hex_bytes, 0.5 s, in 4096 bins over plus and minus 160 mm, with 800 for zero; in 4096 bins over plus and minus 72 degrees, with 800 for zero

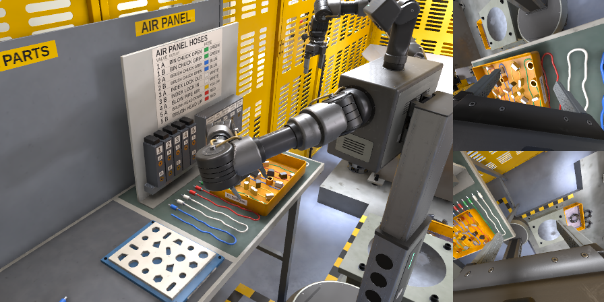R 427 569 1791, 0 100 0, 70 0 71, 110. L 105 795 1134, 41 87 28, -78 49 -38, 110. Base. Camera 936, 1 50 87, 100 -2 0

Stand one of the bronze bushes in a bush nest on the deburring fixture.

80080080080080080000066650AA3972A8F0AB5000800800800
